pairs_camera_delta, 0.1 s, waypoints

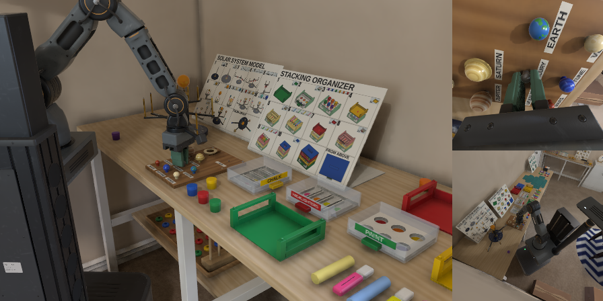R -143 32 1271, 2 93 37, -51 33 -80, 13. Base. Camera 1285, -2 -93 -37

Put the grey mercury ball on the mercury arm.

position x=+0 y=-9 z=-4 grip=-3 | base forward=+0 left=+0 turn_left=+0.0
